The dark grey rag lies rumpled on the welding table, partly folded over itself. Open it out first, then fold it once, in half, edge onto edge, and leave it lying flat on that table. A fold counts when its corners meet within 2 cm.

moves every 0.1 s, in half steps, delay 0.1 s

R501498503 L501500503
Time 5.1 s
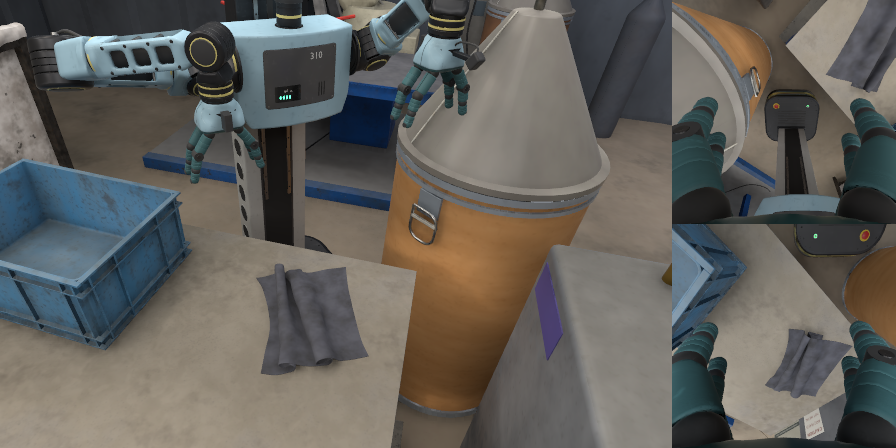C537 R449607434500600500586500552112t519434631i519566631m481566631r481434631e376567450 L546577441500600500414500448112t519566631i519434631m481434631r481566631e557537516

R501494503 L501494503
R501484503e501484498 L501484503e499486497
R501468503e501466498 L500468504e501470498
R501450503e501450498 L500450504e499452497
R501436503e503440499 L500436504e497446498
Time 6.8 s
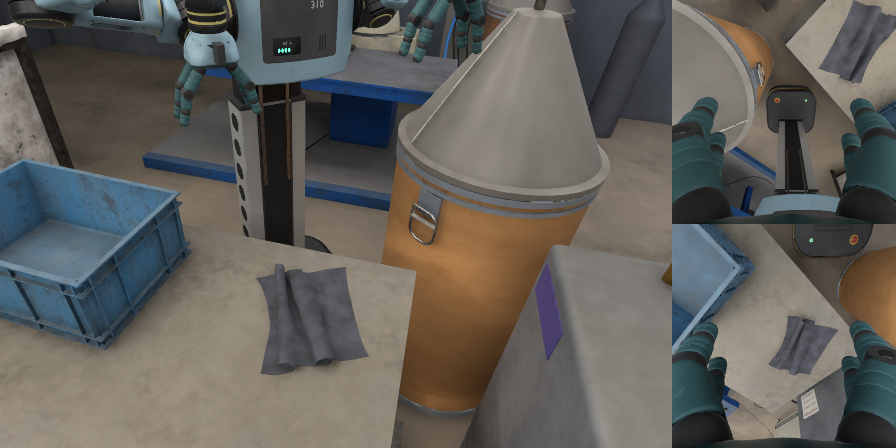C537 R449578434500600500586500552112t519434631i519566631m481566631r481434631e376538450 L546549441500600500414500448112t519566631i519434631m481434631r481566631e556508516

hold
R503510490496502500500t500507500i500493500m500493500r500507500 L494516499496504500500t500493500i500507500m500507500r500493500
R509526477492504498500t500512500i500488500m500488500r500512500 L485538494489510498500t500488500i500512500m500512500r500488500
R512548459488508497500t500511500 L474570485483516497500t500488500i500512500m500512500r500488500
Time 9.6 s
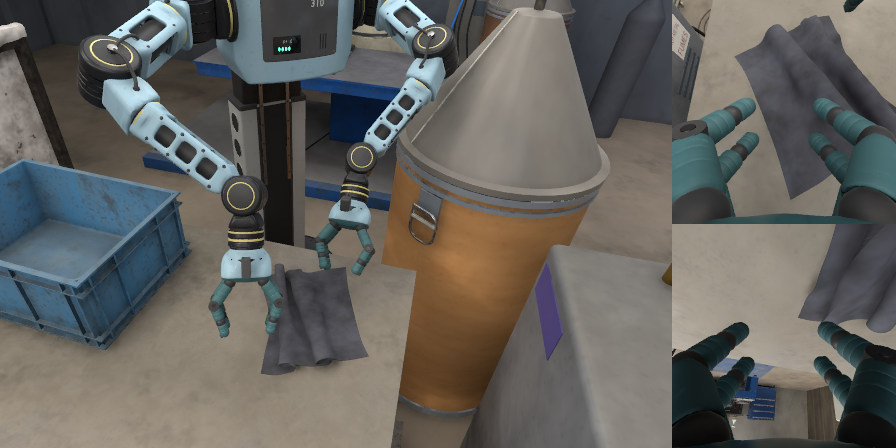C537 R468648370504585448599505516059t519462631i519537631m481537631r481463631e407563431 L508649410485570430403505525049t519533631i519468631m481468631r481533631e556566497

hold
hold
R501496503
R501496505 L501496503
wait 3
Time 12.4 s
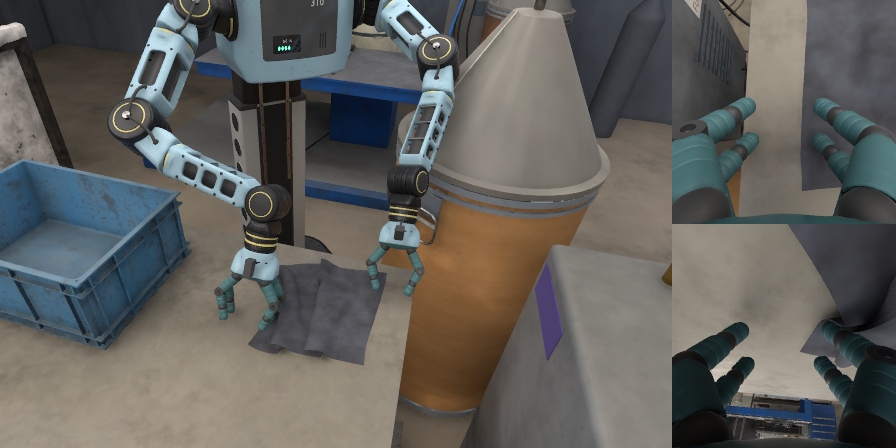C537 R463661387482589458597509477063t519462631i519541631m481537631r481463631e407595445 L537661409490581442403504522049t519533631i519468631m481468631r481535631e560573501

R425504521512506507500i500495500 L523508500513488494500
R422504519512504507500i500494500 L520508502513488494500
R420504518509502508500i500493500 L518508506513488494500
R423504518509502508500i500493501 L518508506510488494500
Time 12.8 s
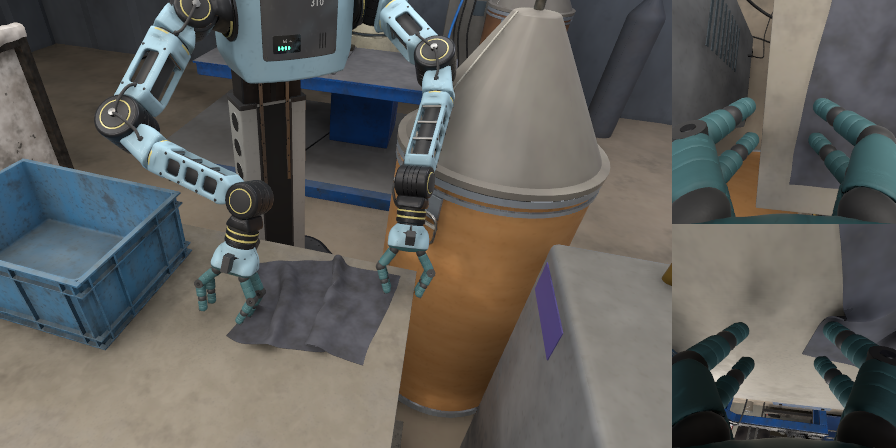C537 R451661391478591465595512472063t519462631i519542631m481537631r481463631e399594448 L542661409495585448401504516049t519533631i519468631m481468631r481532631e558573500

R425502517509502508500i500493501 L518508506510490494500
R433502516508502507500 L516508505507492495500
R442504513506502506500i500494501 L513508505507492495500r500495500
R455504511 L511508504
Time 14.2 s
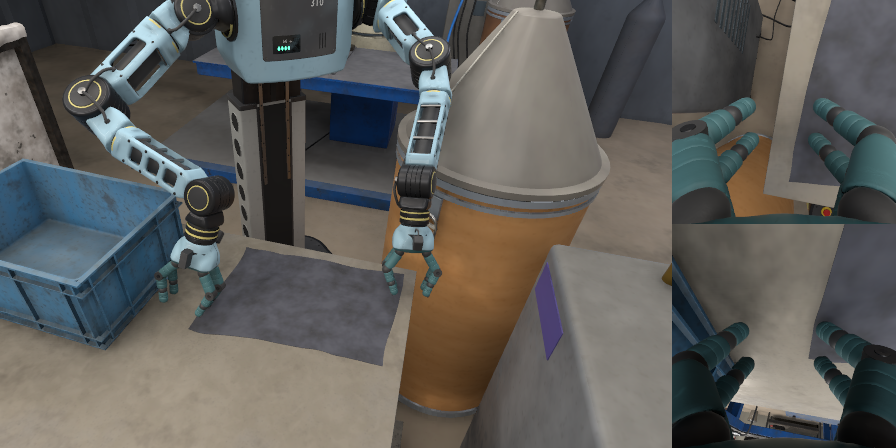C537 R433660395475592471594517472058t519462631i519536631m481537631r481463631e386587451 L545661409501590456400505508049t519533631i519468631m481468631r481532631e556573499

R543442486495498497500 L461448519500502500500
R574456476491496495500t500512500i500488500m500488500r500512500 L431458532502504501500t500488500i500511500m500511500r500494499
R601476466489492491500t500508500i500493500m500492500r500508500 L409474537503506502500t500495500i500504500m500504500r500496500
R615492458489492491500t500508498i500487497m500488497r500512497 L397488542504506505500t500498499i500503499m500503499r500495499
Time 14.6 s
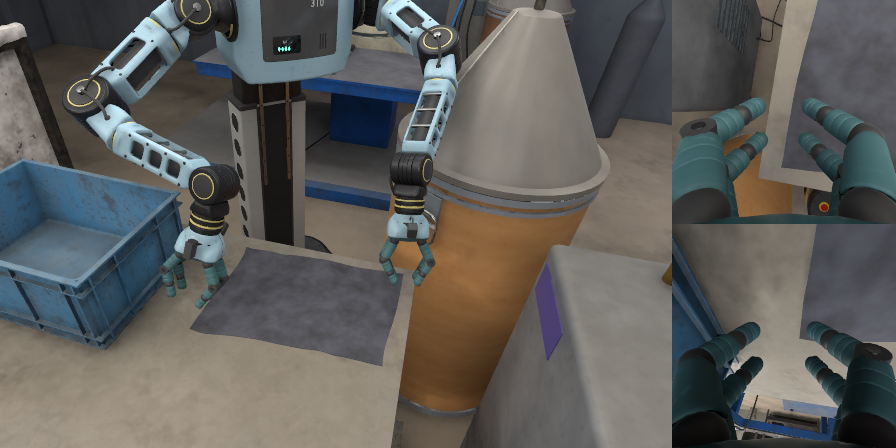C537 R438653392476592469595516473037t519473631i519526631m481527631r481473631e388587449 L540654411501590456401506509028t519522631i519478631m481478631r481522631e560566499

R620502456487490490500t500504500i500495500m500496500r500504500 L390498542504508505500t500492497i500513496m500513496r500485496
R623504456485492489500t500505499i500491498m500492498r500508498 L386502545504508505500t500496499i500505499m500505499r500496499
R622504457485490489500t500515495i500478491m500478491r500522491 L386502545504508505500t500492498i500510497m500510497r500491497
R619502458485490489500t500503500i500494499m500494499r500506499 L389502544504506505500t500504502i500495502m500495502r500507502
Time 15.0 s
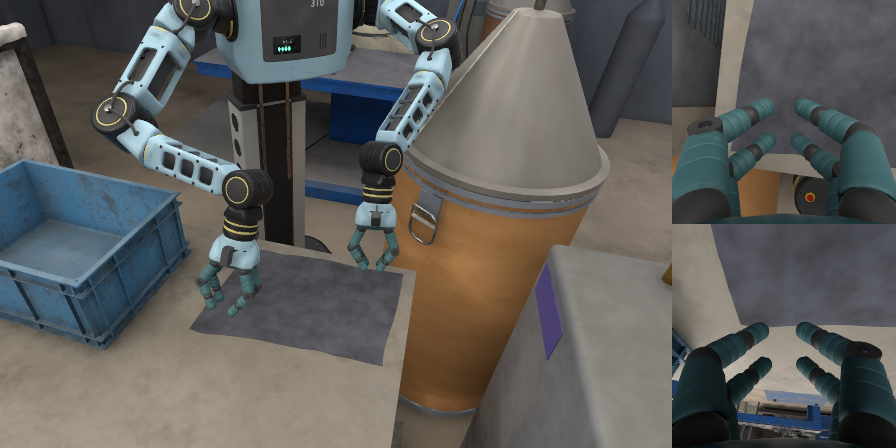C537 R457653385482591463597510476021t519480630i519518630m481519630r481481630e402593445 L522653418498591458401504513013t519515629i519486629m481486629r481513629e557563497

R615502461487490490500t500497501i500507502m500505502r500495502 L396504544504506505500
R602502464486492492500t500492503m500512505r500488505 L408504539504506505500e460500481
R581502473488494493500 L424502532e468498488
R554502483 L448500523
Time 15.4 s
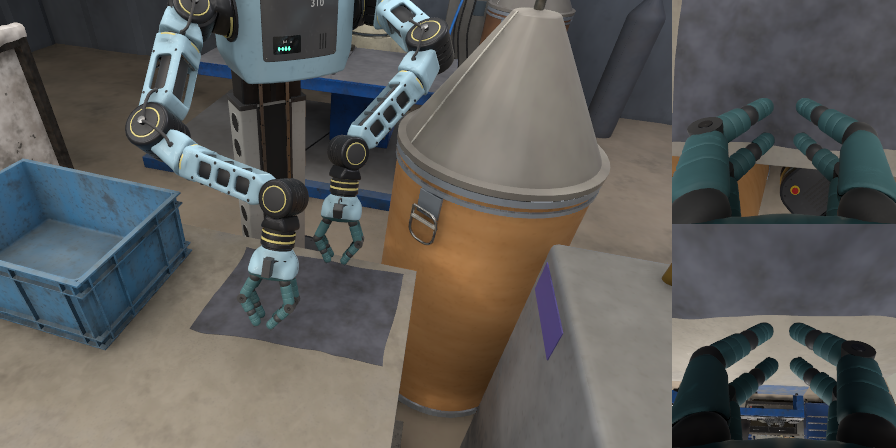C537 R477653378488589456598503480016t519482630i519515630m481515630r481485630e418596443 L505654424494591460401501516020t519519631i519482630m481482630r481518631e552563495

R528500491 L471500513502502501500
hold
hold
L501498503
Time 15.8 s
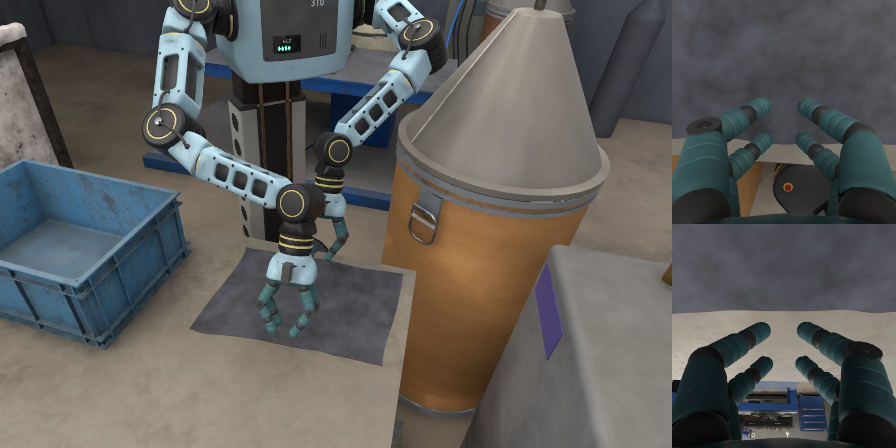C537 R484653375491588453598501482022t519481631i519519631m481519631r481481631e425595442 L498654427493592461402500518022t519519631i519481631m481481631r481520631e548563493

hold
R501502503 L501500503
R501514503 L501514503
R501528503 L501528505
R500536500 L500534507
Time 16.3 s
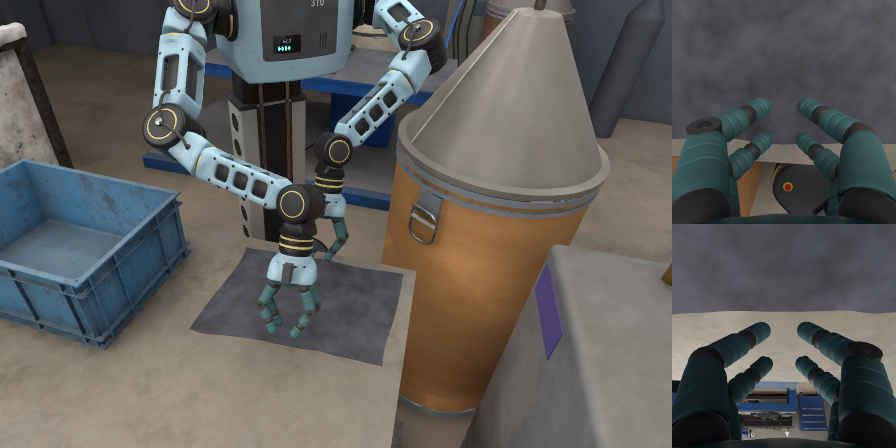C537 R484654375491588453598500482022t519481631i519519631m481519631r481481631e425595443 L498655427493592461402500518022t519519631i519481631m481481631r481520631e548563493

R500534500 L500532507
R499528502 L500528504
R501522503 L500522504
R501514503 L500514504
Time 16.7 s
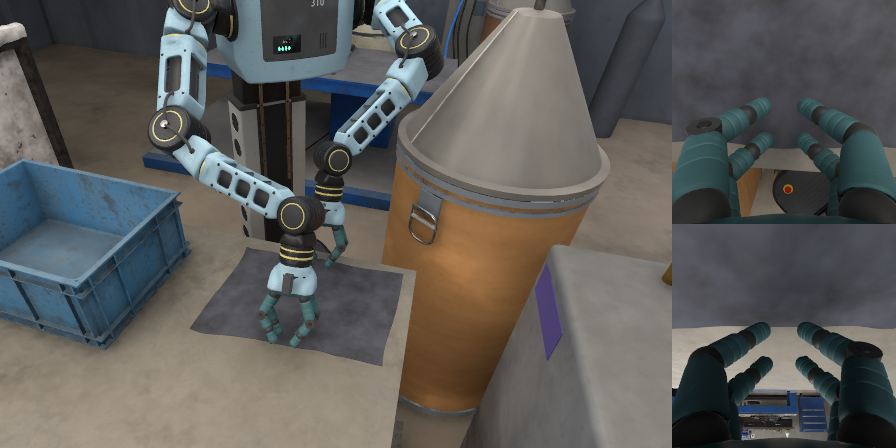C537 R484660375491588453598500482022t519481631i519519631m481519631r481481631e427597444 L498660427493592461402500518022t519519631i519481631m481481631r481520631e547567493

L501506503
hold
R499502502
Lm500499501
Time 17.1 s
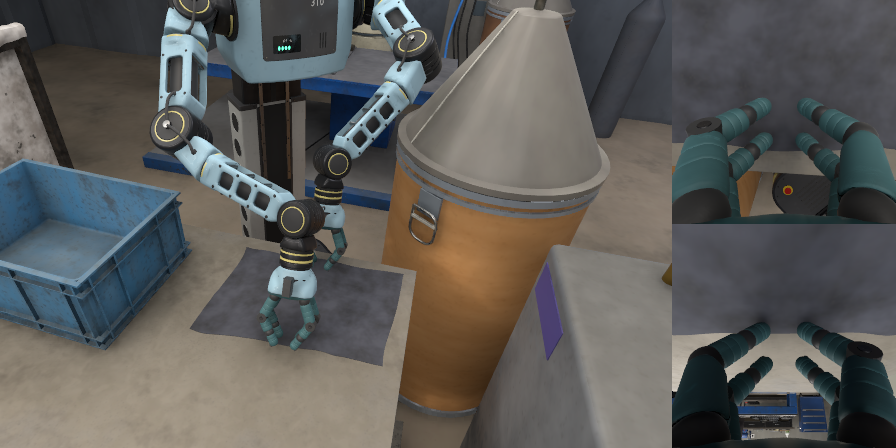C537 R484662375491588453598500482022t518481631i519519631m481519631r481481631e427597444 L498662428493592461402500518022t519519631i519481631m481481631r481519631e546568494

Rt500500501i500501501
hold
R499504502t500499501 L502502501
Rt500505500i500496500m500495500r500505500 Lt500495500i500504500m500505500r500496500e506512506
Ri500495500
Rt500506500 Lt500495500m500505500r500496500
Rt500505500i500495500m500495500r500505500 Lt500495500i500504500m500505500r500496500
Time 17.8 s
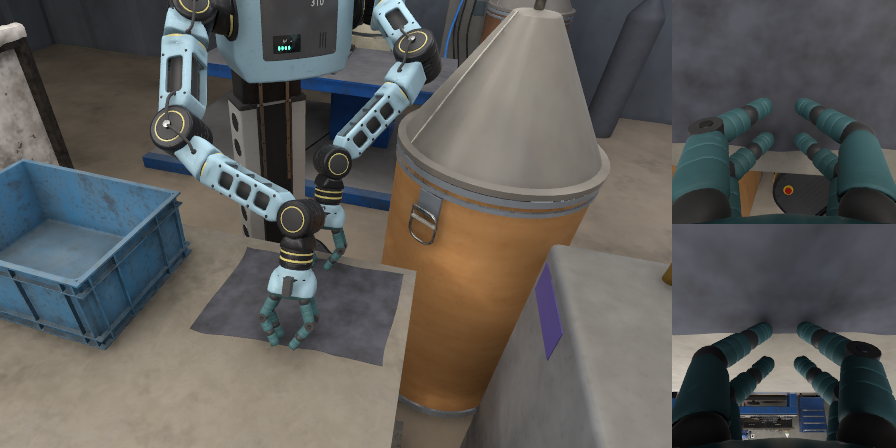C537 R484661375491588453598500482020t518482631i519519631m481517631r481483631e427597444 L498662428493592461402500518018t519517631i519483631m481483631r481518631e547569494

Rt500505500i500495500m500495500r500505500 Lt500495500i500504500m500505500r500496500
Rt500505500i500499500m500495500r500505500 Lt500495500i500504500m500505500r500496500
Rt500506500i500501500m500495500r500505500 Lt500495500i500504500m500505500r500496500
Rt500505500i500501500m500495500r500505500 Lt500495500i500504500m500505500r500496500
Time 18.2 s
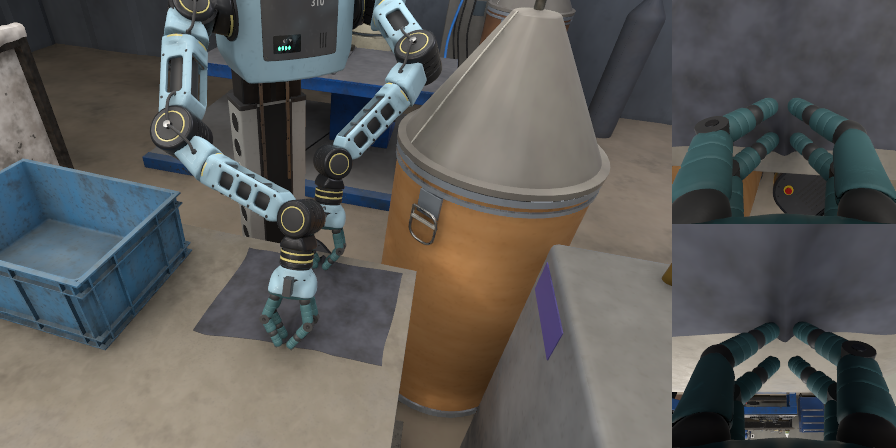C537 R484661375491588453598500482011t518489631i519516631m481512631r481488631e427597444 L498662428493592461402500518007t519511631i519487631m481488631r481514631e547569494

Rt501506500m500495500r500505500 Lt500495500i500504500m500505500r500496500
R499504502500500500500t501506500m500495500r500505500 Lt500495500i500504500m500505500r500496500
Rt501505500m500495500r500505500 L499504502t500495500i500504500m500505500r500495500
Rt500504500m500494500r500506500 Lt500495500i500505500m500506500r500495500
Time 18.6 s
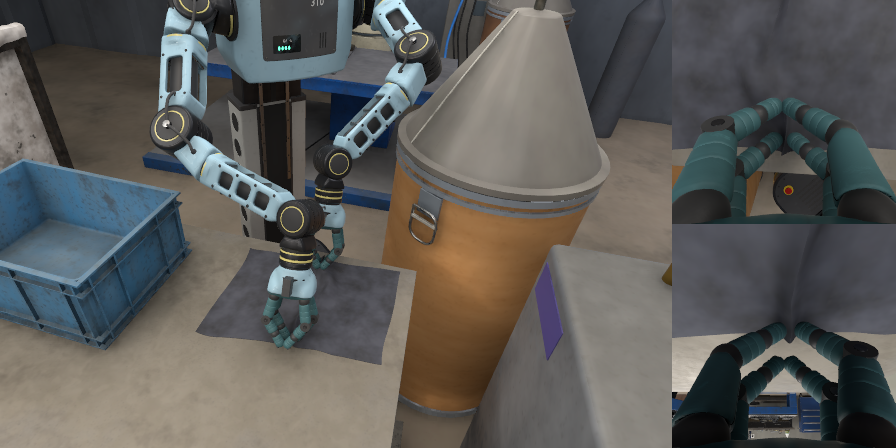C537 R484661375491588453598500482005t518496631i519517631m481507632r481493632e427597444 L498662428493592461402500518000t519505632i519491631m481492631r481511631e547569494

Rt500505498i500492498m500491496r500509496 Lt500496499i500506499m500506499r500499499
Rt500517490i500473488m500473483r500527483 Li500507499m500507499r500500499
Rt501526482i500460475m500460468r500540468 Li500508499m500507499
Rt501528478i500457469m500458462r500542462 Li500509498
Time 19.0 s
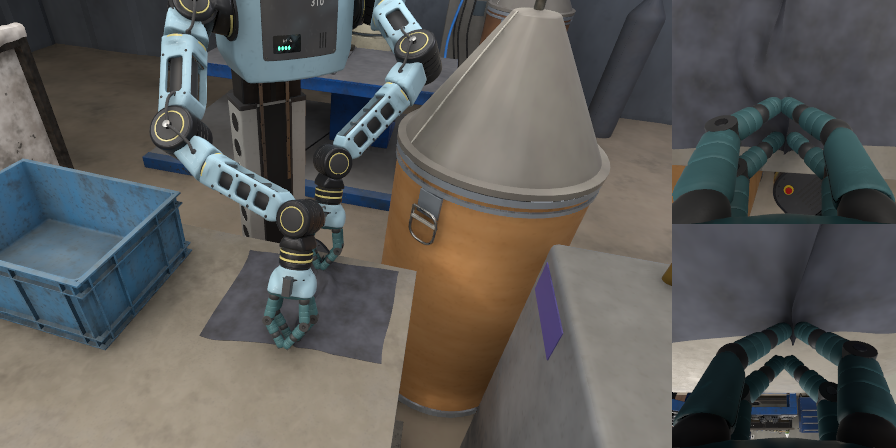C537 R484661375492588453598500482001t518499631i519516631m481506632r481494632e427597444 L498661428493592461402500518000t519504633i519491632m481493632r481510632e547569494

Lt500490496i500513494m500511495r500488496
Lt500479487i500529481m500526482r500471484
Lt500469478i500541466m500538467r500459470
Lt500468476i500543462m500541463r500457466
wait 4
R499494502 L499494502
R499474502 L499474502
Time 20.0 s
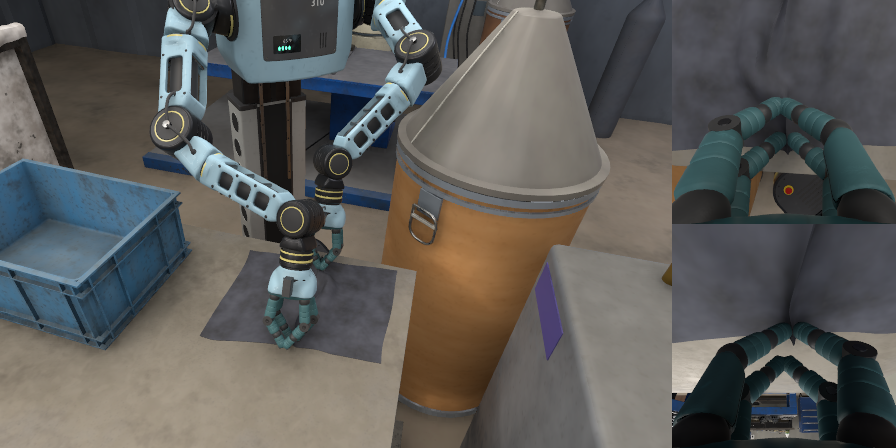C537 R484662375492588453598500482000t518500631i519515631m481505632r481495632e427597444 L498662427493592461402500518000t519502631i519493633m481495632r481511631e547569494

R499454502 L499454502
R499440502t501524484i500463477m500463471r500536471 L501442503t500472480i500540467m500539468r500460470
R500448504t500518489i500470485m500470480r500530480 L500448504t500470477i500543462m500541463r500457466
R499466502t500517490i500473487m500473482r500527482
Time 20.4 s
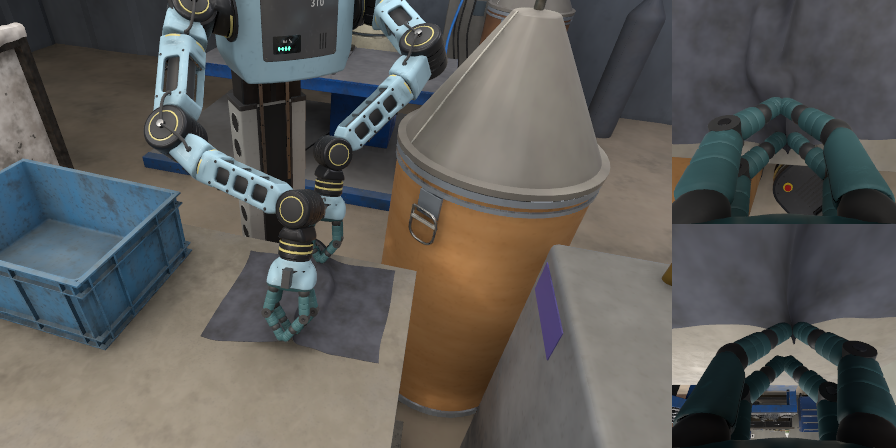C537 R484655375492588453598500482000t518500631i519516631m481505632r481495632e425596443 L498655427493592461402500518000t519502631i519493633m481495632r481511631e549565494

Rt500514492i500477490m500477486r500523486
L502496501
R501498503 Lt500470478
hold
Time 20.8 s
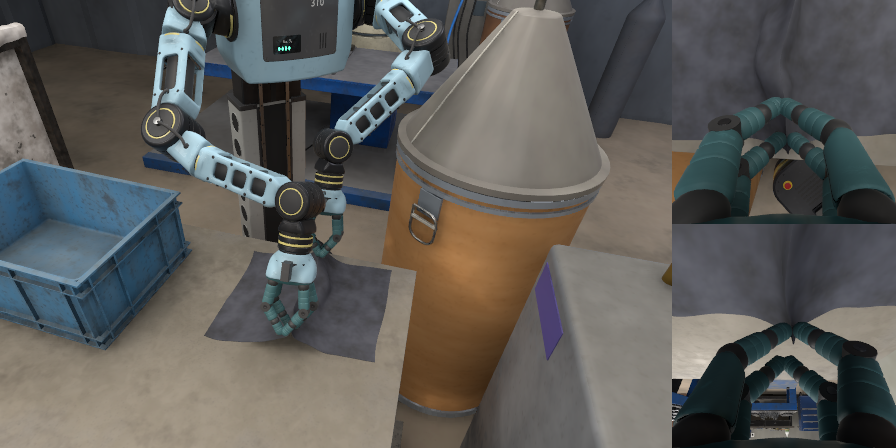C537 R483652375491588453598500482000t518499631i519516631m481505632r481495632e424595442 L498652427493592461402500518000t519502631i519493633m481495632r481511631e550563494

hold
hold
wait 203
R501512503
R501524503
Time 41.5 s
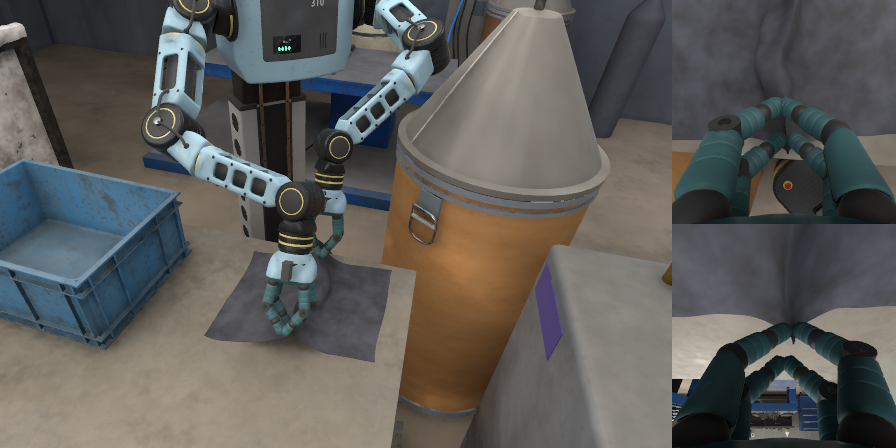C537 R484652375491588453598500482000t518499631i519516631m481505632r481495632e424595442 L498652427493592461402500518000t519502631i519493633m481495632r481511631e550563494

R501536503
R499538502
R499538502
R501534503t501513492
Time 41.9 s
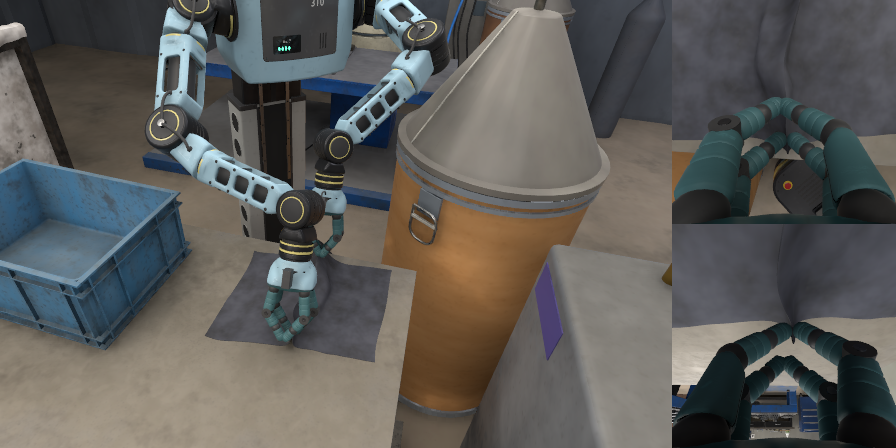C537 R484657375491588453598500482000t518499631i519516631m481505632r481495632e426596443 L498652427493592461402500518000t519502631i519493633m481495632r481511631e550563494

R501524503t501506495i500484493m500486491r500514491
Rt501491499i500496498m500503497r500497497
Rt500481500i500505500m500515499r500485499
Rt500480501i500508501m500516500r500484500
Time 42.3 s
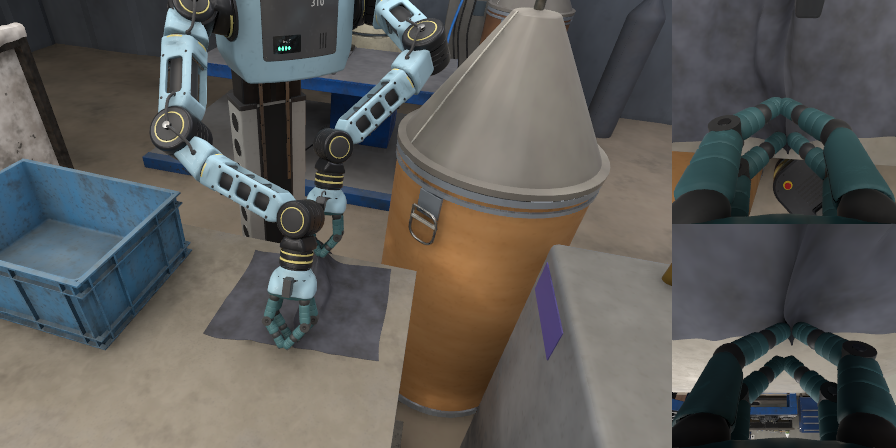C537 R484662375491588453598500482001t518497630i519514630m481506631r481494631e427597444 L498652428493592461402500518000t519502631i519493633m481495632r481511631e550563494

Rt500481502i500511502r500487501
Rt500486501i500510502
Rt501489501i500508502
Ri500507502
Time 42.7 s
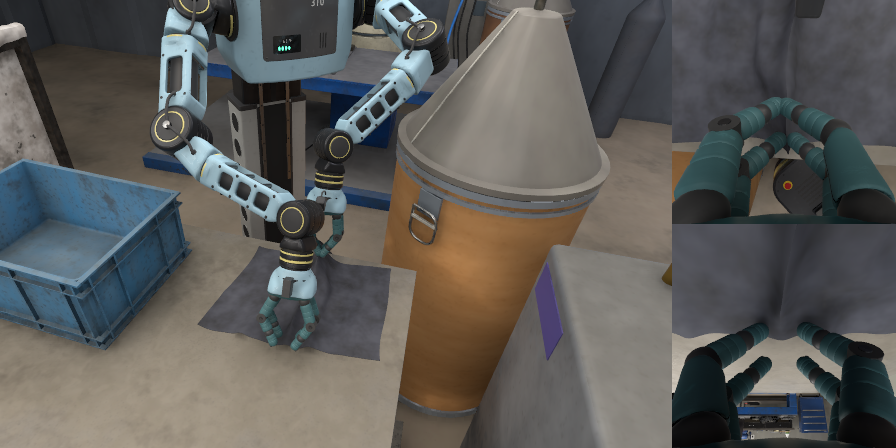C537 R484662375491588453598500482026t518478630i519520630m481521631r481479631e427597444 L498652428493592461402500518000t519502631i519493633m481495632r481511631e550563494

Rt500502500i500498500m500494499r500506499
Rt500512497i500485495m500483494r500517494
Rt500521493i500473488m500472487r500528487
Rt500522492i500470485m500471485r500529485
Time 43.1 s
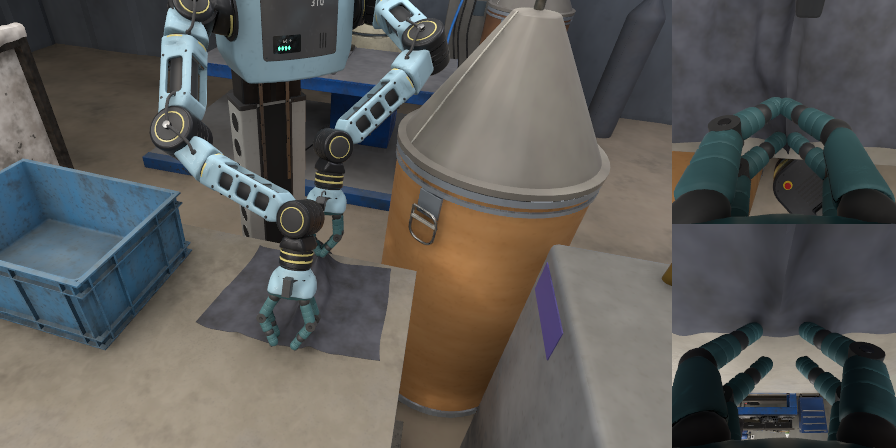C537 R484662375491588453598500482026t518476630i519519630m481516630r481484630e427597444 L498652428493592461402500518000t519502631i519493633m481495632r481511631e550563494

Rt500512497i500484493m500485493r500515493
R500496504t500502501i500497500m500495499r500505499
Rt500496503i500506504m500504503r500496503
R501494503t500496503i500507504m500505503r500495503
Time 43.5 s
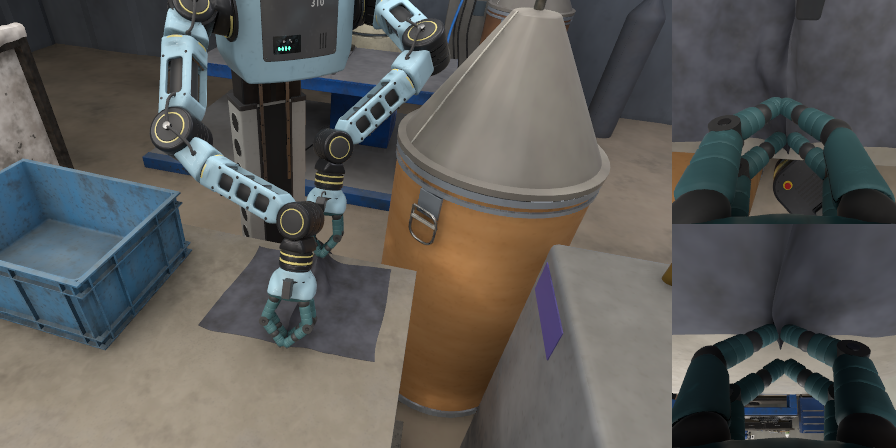C537 R484662375491588453598500482000t518489627i519505626m481506626r481494626e427597444 L498652427493592461402500518000t519502631i519493633m481495632r481511631e550563494

R499482502i500505503m500503502r500497502
R499468502t500491503i500513503m500513503r500487503
R499458502i500512502r500487502
R501458503r500489502
